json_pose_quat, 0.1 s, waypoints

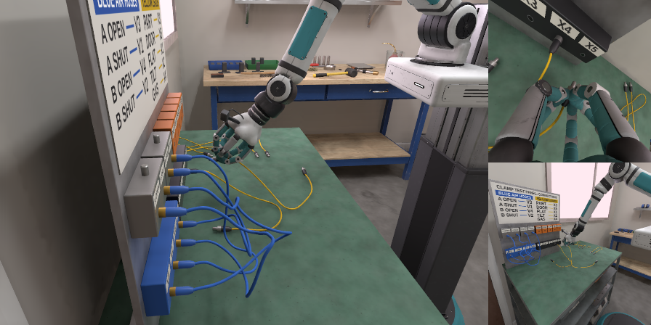R 711 186 134, 66 1 -76, -20 -96 -19, 6, tips 0 -10 141, 6 -3 140, 4 7 140, -4 13 143, -11 -9 143. Base. Camera 638 1001 520, 1 -90 -45, -100 -1 1
{"arm": {"position": [0.711, 0.186, 0.134], "rotation": [0.054, -0.928, 0.130, -0.346], "gripper": 0.006, "thumb": [0.000, -0.010, 0.141], "index": [0.006, -0.003, 0.140], "middle": [0.004, 0.007, 0.140], "ring": [-0.004, 0.013, 0.143], "little": [-0.011, -0.009, 0.143]}, "base": [0.000, 0.000, 0.000]}

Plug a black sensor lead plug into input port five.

{"arm": {"position": [0.755, 0.194, 0.130], "rotation": [0.069, -0.931, 0.106, -0.343], "gripper": 0.005, "thumb": [0.000, 0.003, 0.131], "index": [-0.013, 0.004, 0.123], "middle": [-0.009, -0.011, 0.122], "ring": [0.008, -0.011, 0.122], "little": [0.013, 0.006, 0.121]}}
